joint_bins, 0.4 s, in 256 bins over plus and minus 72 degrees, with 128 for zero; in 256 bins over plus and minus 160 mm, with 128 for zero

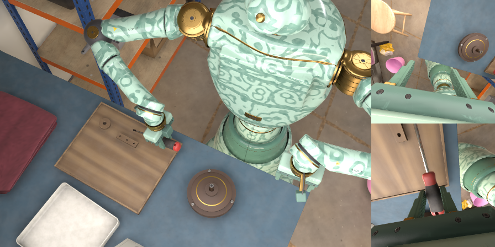R joints 66 71 -92 132 88 -78 2, 313 -256 86, 2 17 -99, -99 11 0, 32. L joints 103 49 -82 125 143 -121 -61, 373 185 313, 0 0 -100, 0 -100 0, 80. Torso joints 364. Base. Camera 855 114 1545, -39 -20 -90, -40 92 -4

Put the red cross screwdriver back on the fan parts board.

121 127 123 121 116 125 130 52 128 128 128 128 128 128 128 184 128 128 128 128
